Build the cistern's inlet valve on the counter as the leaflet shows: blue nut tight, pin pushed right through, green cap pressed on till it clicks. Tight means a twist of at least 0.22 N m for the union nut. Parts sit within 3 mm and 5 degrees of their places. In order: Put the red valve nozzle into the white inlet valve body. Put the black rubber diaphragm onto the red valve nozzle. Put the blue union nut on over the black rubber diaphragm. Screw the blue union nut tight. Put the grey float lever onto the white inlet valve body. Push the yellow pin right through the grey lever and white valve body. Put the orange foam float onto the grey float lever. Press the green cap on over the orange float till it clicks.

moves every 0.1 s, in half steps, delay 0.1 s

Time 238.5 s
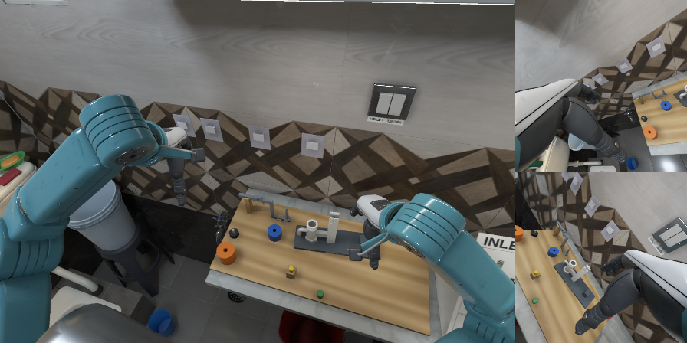C547 R542637328500600500495500600096t515488623i521606624m504606625e588641282 L457602345500600500505500400096t515512623i521394624m504394625e400595307

hold
R500496500 L500496500
R499484498e500484496 L501484497e502486495
R501470497e501468488 L500468496e503472492
R500456496e500456487 L500456496e504462489
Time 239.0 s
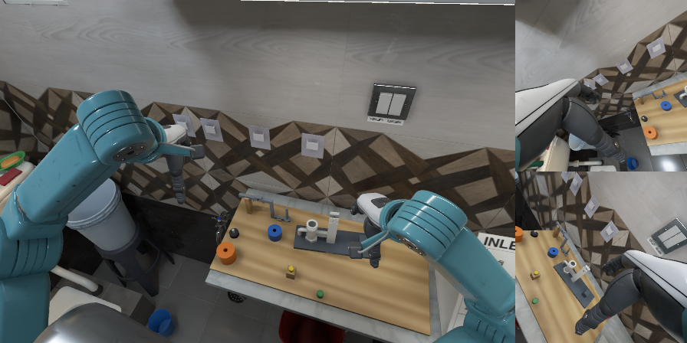C547 R543633328500600500495500600096t515488623i521606624m504606625e588638281 L457598345500600500505500400096t515512623i521394624m504394625e401592305

R498448496e496452496 L501448497e507458488
R500444500502500499500e494450501 L500444500e511454486
R501448502e495452498 L500448500e510458488
R500452500e496454497 L500452500e508460489
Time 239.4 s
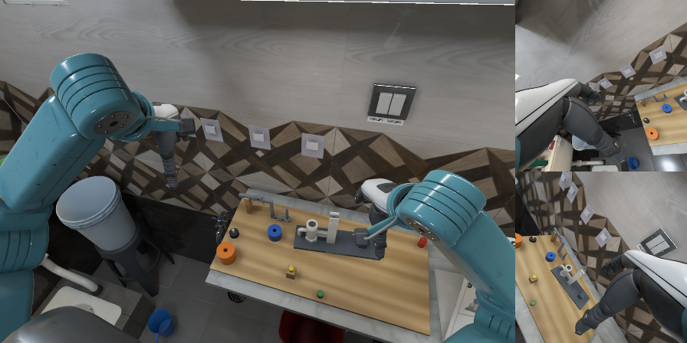C547 R543621327500600501495499600096t515488623i521606624m504606625e587627281 L457587344500600500505500400096t515512623i521394624m504394625e403582303

R500456500e496456497 L500456500e506462490
R501462502e499460494 L501464502e504466494
R499462503e499460494 L499462503e504466494
R498460501e497460495 L499460503e504464494
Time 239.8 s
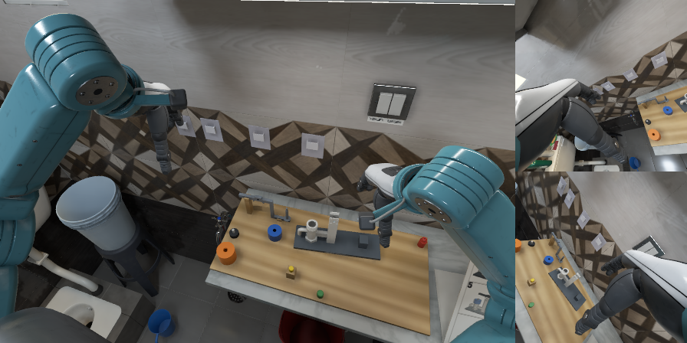C547 R543613327500600501495499600096t515488623i521606624m504606625e587618280 L457578345500600500505500400096t515512623i521394624m504394625e404574301

R500456500e496458497 L500458500e505462493
R501458502e498458496 L501458502e506464495
R501468502498500501500e500460491 L501466502e503468496
R499480503e503470487 L500480504e498478501
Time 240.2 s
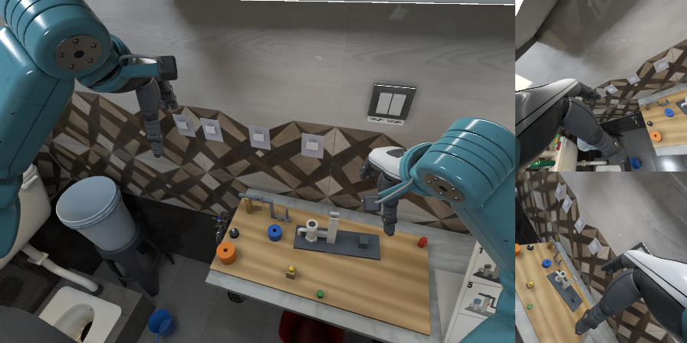C547 R543604328500600500495500600096t515488623i521606624m504606625e586609279 L457569345500600500505500400096t515512623i521394624m504394625e406567300

Re500488496
hold
hold
hold
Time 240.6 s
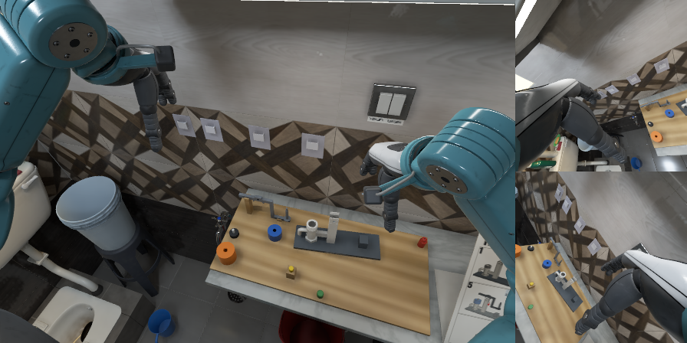C547 R542603328500600500495500600096t515488623i521606624m504606625e586608278 L457569345500600500505500400096t515512623i521394624m504394625e405566300

hold
hold
B501500498
B503499495
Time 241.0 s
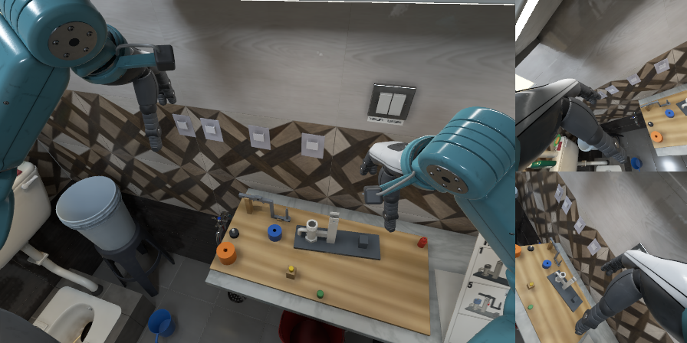C547 R543603328500600500495500600096t515488623i521606624m504606625e586608278 L457568345500600500505500400096t515512623i521394624m504394625e405566300

B505498492
B506498489
B507498487
B509498485
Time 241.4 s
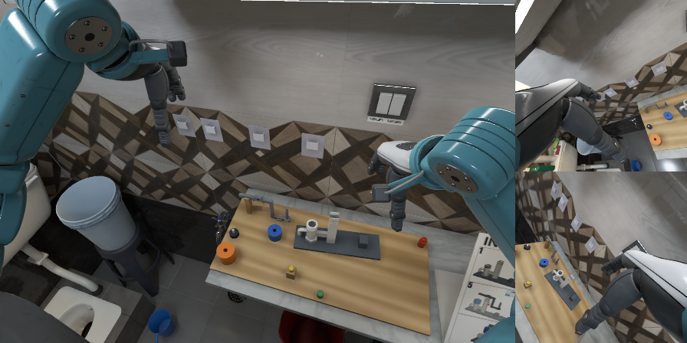C547 R547603328500600500498500600096t515488623i521606624m504606625e589608277 L462568348500600500502500400096t515512623i521394624m504394625e409566305

B509497484
B509497485
B509497485
B508498486
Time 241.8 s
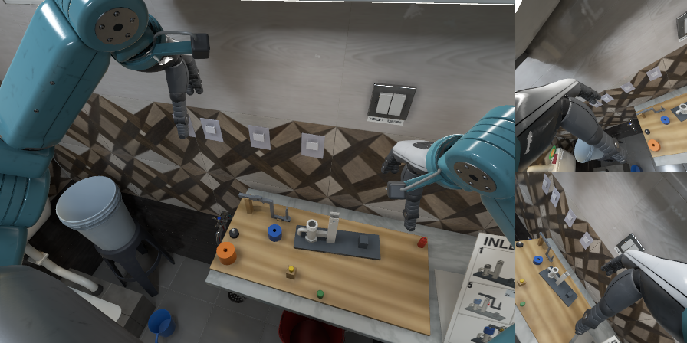C547 R553603328500600500503500600096t515488623i521606624m504606625e592608274 L469568352500600500497500400096t515512623i521394624m504394625e413565311

B506498488
B505498491
B504499494
B502500497
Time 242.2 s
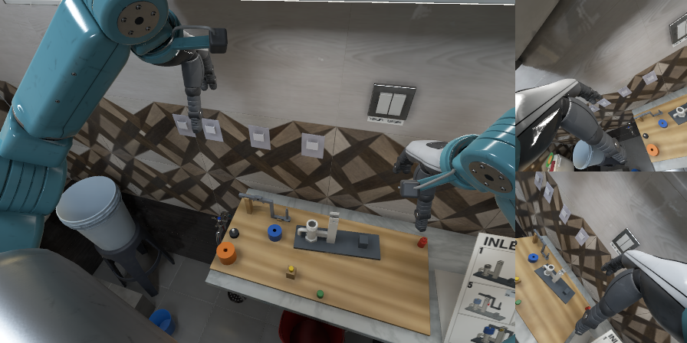C547 R556603327500600500506500600096t515488623i521606624m504606625e594608273 L473568354500600500494500400096t515512623i521394624m504394625e416565314

hold
B501499498
B502499497
B503499495
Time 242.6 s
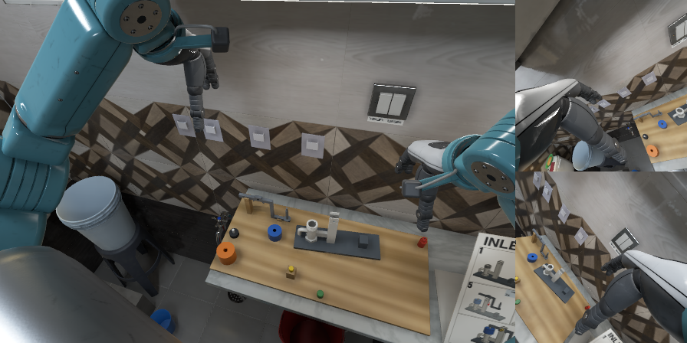C547 R557603327500600500507500600096t515488623i521606624m504606625e594608273 L474568354500600500493500400096t515512623i521394624m504394625e417565316

B503499494
B504499493
B504499492
B504499492
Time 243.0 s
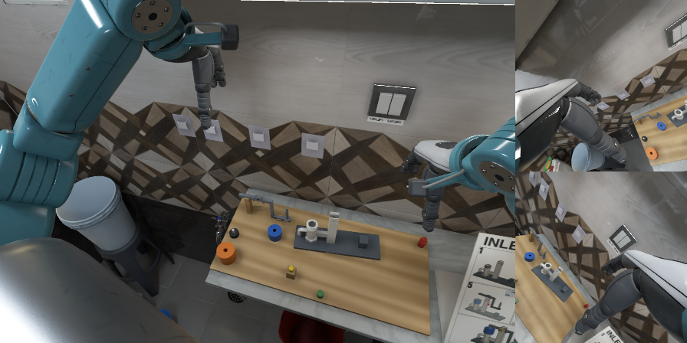C547 R559603327500600500509500600096t515488623i521606624m504606625e596608271 L477568356500600500491500400096t515512623i521394624m504394625e420565318

B505499493
B505498493
B504498493
B503499494
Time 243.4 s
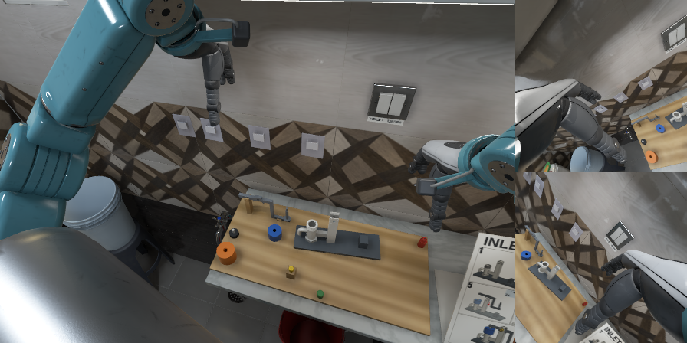C547 R562603327500600500511500599096t515488623i521606624m504606625e597608270 L481568358500600500489500401096t515512623i521394624m504394625e422565321

B502500496
hold
hold
hold
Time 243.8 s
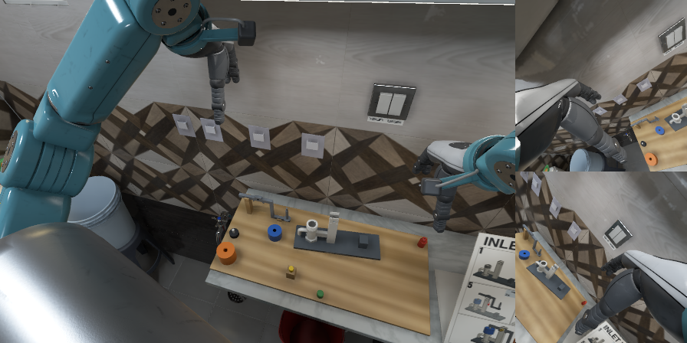C547 R563603326500600500512500599096t515488623i521606624m504606625e598608270 L482568358500600500488500401096t515512623i521394624m504394625e423566322

hold
L500500500500500500500
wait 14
R488514504500504500500e501498494 L489516498500502500500e477506509
R474530509500508500500e503494490 L476534498500506500500e453514520
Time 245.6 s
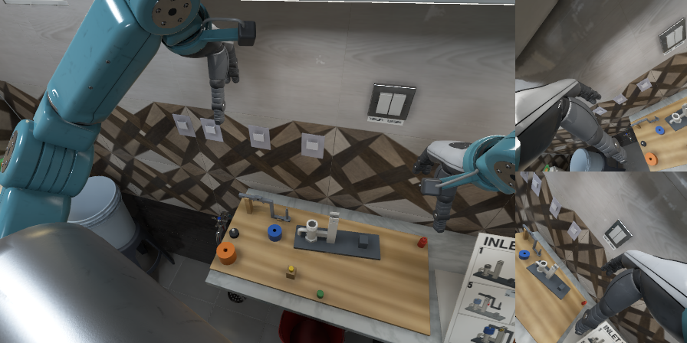C547 R562604327500600500513500599096t515488623i521606624m504606625e598608270 L481569358500600501488501401096t515512623i521394624m504394625e421566323

R456550515500514500500e502492496 L459556498500512500500e422522525
R443566520500518500500e498492507 L448572496500516500500e399526521
R436576521500520500500e494494522 L441584494497516500500e389524514
R434578521500522500500e487496537 L441588491497516500500e391522503
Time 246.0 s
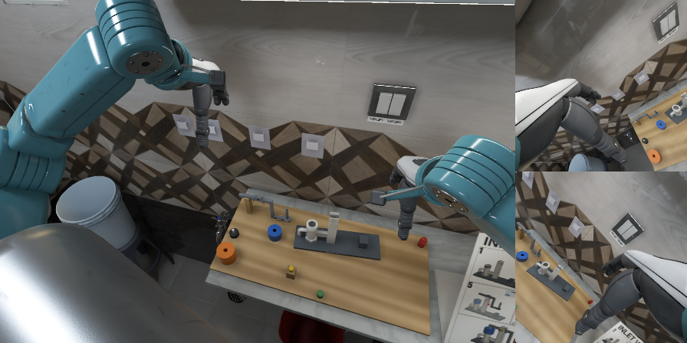C547 R551617330500600500525500597096t515488623i521606624m504606625e597606271 L471584357500600501478501403096t515512623i521394624m504394625e401571327

R433578519501522502500e479500550 L441586491497518500500e401534500
R433578519501520502500e472498557 L441586491498518501500
R437572519500518500500e469494560 L441586491498518501500
R447560519500516500500e467492556 L441584491500518500500
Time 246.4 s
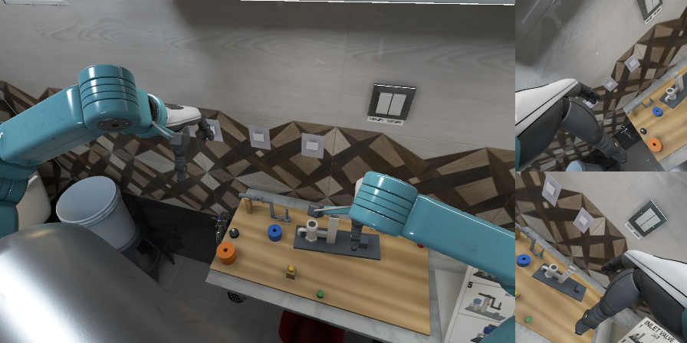C547 R537634334500600500539500592096t515488623i521606624m504606625e592605283 L458603354500600501465500406096t515512623i521394624m504394625e381581327

R464546511501512502500e477494536 L441584491500516500500
R480532507501508502500e490494517 L441586491497516500500
R492516503e495494506 L443586492497518500500e428570473
L441584494498518501500
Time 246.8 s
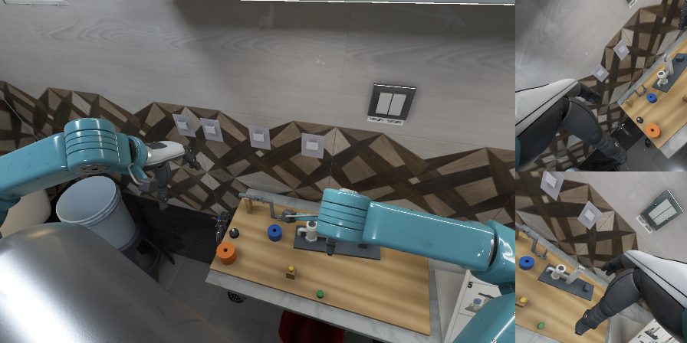C547 R531641336500600500545500589096t515488623i521606624m504606625e588604288 L446621352500600500453500412096t515512623i521394624m504394625e364595321

L441584494500516500500
L441586494500516500500
L440586492500518500500
L443584492500518500500
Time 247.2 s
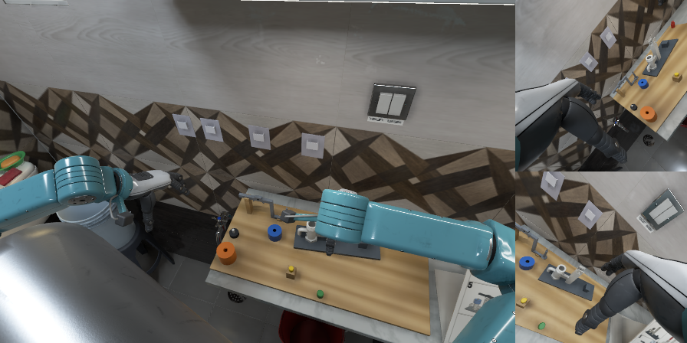C547 R531641336500600500545500589096t515488623i521606624m504606625e588604288 L435637351500600500444500417096t515512623i521394624m504394625e353604313

L448578493498514501500
L454568494498512501500
L468552496500510500500
L482534499
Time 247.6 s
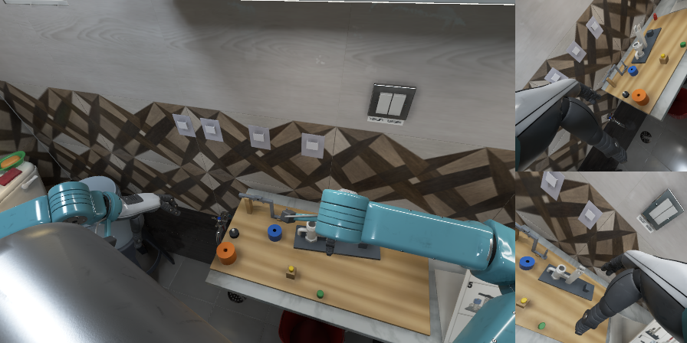C547 R531641336500600500545500589096t515488623i521606624m504606625e588604288 L423654349500600500435500424096t515512623i521394624m504394625e342611298

L493518500
hold
hold
hold
B503499495
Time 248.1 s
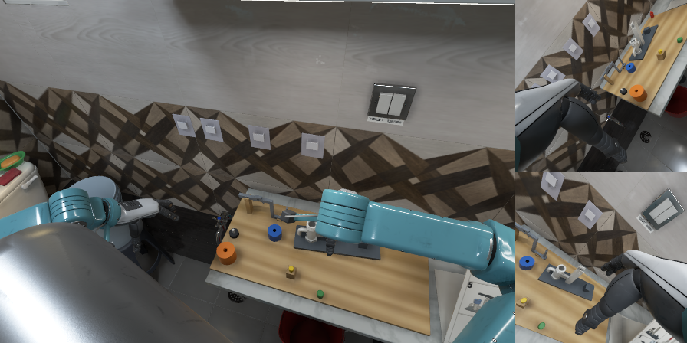C547 R531641336500600500545500589096t515488623i521606624m504606625e588604288 L422656349500600500434500425096t515512623i521394624m504394625e342611297

B511496481
B521493463
B529490450
B532489445
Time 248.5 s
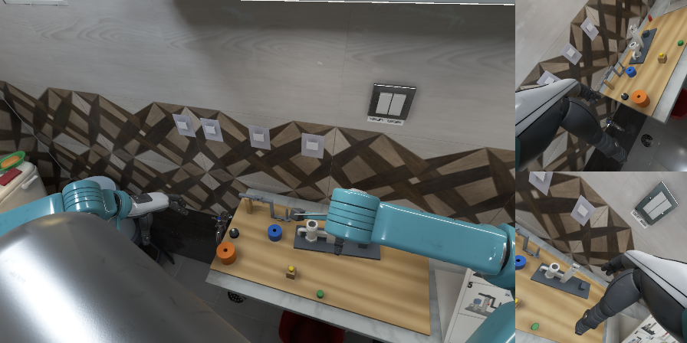C547 R541641336500600501552500585096t515488623i521606624m504606625e596604284 L434656358500600500429500430096t515512623i521394624m504394625e352611317

B529489449
B522492461
B511496479
hold
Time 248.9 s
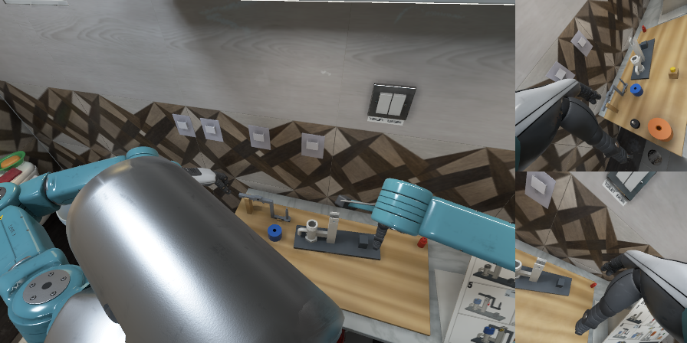C547 R561641336499600500563500577096t515488623i521606624m504606625e605604277 L457656373500600500420500441096t515512623i521394624m504394625e367611340

hold
hold
hold
hold
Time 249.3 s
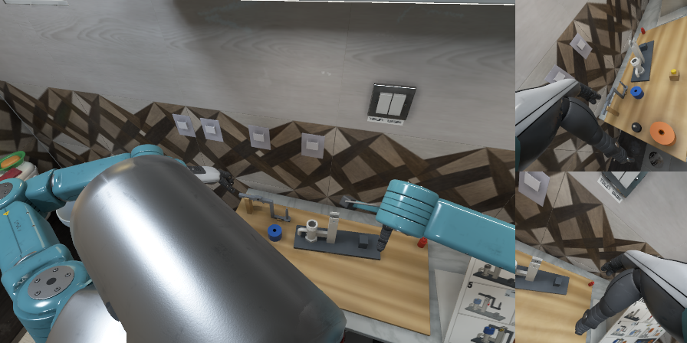C547 R560641336500600500564500577096t515488623i521606624m504606625e605604277 L456656372500600500420500441096t515512623i521394624m504394625e366611339

hold
hold
hold
hold
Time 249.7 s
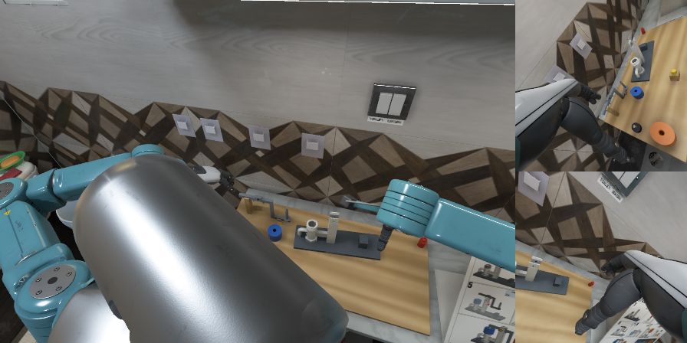C547 R560641336500600500564500577096t515488623i521606624m504606625e605604277 L457656372500600500419500441096t515512623i521394624m504394625e367611339

hold
Ri501500500
Ri502500500m501500500
Rm502500500
Ri502500500
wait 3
R502502501i500498501
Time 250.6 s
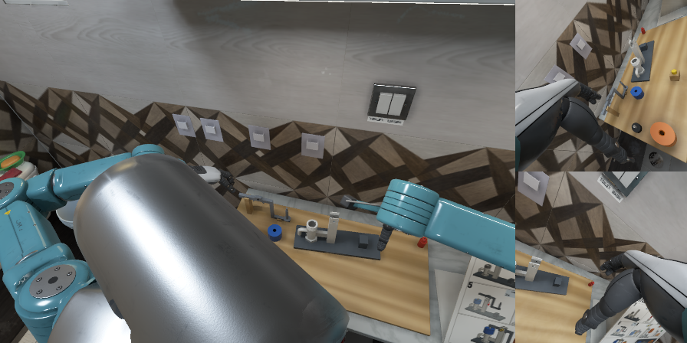C547 R560641336500600500564500577096t515488623i524605624m506606625e605604277 L457656372500600500419500441096t515512623i521394624m504394625e367611339

R512512505500506500500t500505501i500491501m500494500
R525526514500512500500t500511501i500486501m500488500
R541546523500520500500t500511501i500488500m500488500
R556560530500526500500t500513500i500490499m500488500
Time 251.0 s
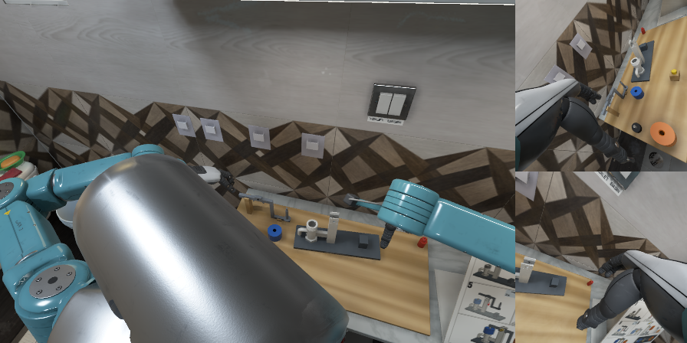C547 R565646339500600500570500572081t515498624i524592626m506596625e605607276 L457656372500600500419500441096t515512623i521394624m504394625e367611339

R564568533500530500500t500512500i500489500m500488500
R566572534500530500500t500512500i500488500m500488500
R566572534501530498500t500512500i500487500m501488500
R566570534501530498500t500511500i500488500m501488500
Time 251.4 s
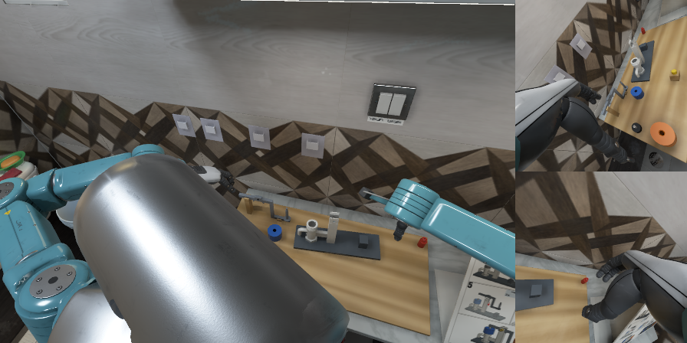C547 R579661346500600500584501554053t515512624i524578625m506581625e605614276 L457656372500600500419500441096t515512623i521394624m504394625e367611339

R565570536501532498500t500510500i500495500m500489500e490522518
R565570536501532498500t500508500i500496500m500495500
R563568537501532498500t500503500m500496500
R563570534501530498500t500503500
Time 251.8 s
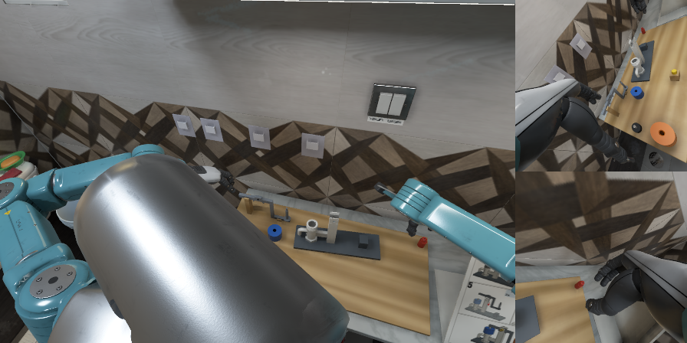C547 R593676354500600499594500533034t515522624i524571625m507572625e602619280 L457656372500600500419500441096t515512623i521394624m504394625e367611339

R556568530503526500500t500506499i500496499m500495499
R543560524503520500500t500501500i500499500m500499500
R524546515501512498500i500501500
R508534507t500498500
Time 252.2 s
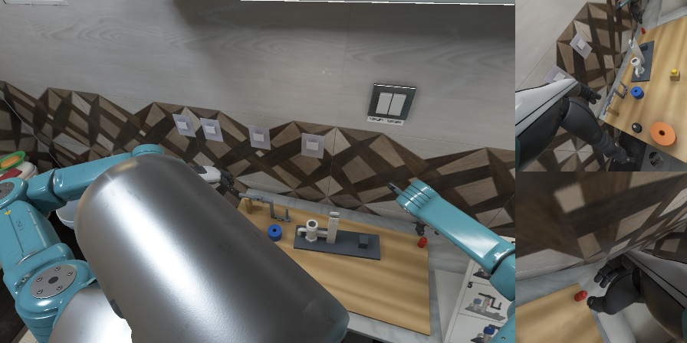C547 R602689359500600500598500519030t515524624i524569625m507569625e598625285 L457656372500600500419500441096t515512623i521394624m504394625e367611339

R502518501i500501500m500501500
hold
hold
hold
R498508499t500502500i500498500m500497500
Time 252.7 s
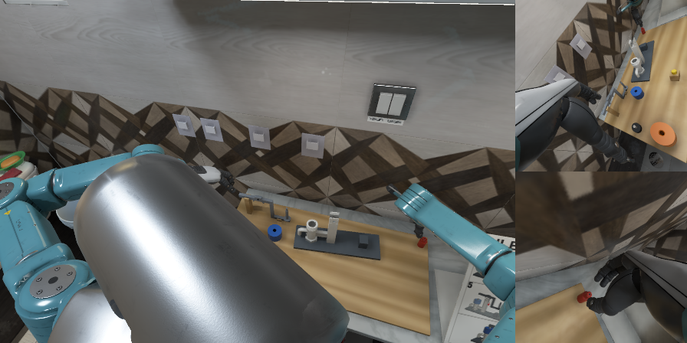C547 R602691359500600500598500519032t515523624i524570625m507570625e597626286 L457656372500600500419500441096t515512623i521394624m504394625e367611339

R498518499t500504500i500496500m500495500
R498526499t500504500i500496500m500495500e496504505
R498526499t500504500i500496500m500495500
R500522500t500503500i500496500m500495500
